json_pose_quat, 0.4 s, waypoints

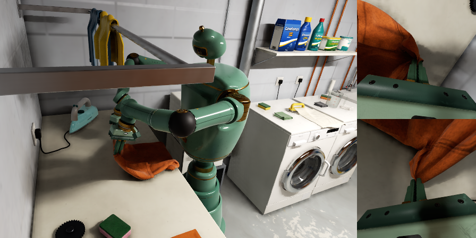R 461 -192 956, 12 0 -99, 76 65 9, 3. L 518 74 1022, 30 1 -95, 95 9 30, 2. Base. Camera 686 967 1638, -41 -80 -44, -91 41 9
{"right": {"position": [0.461, -0.192, 0.956], "rotation": [0.056, 0.418, 0.906, 0.026], "gripper": 0.003}, "left": {"position": [0.518, 0.074, 1.022], "rotation": [0.112, 0.666, 0.730, 0.106], "gripper": 0.002}, "base": [0.000, 0.000, 0.000]}

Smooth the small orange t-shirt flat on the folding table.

{"right": {"position": [0.490, -0.193, 0.935], "rotation": [0.050, 0.418, 0.907, 0.020], "gripper": 0.001}, "left": {"position": [0.563, 0.074, 0.981], "rotation": [0.108, 0.666, 0.731, 0.104], "gripper": 0.000}}
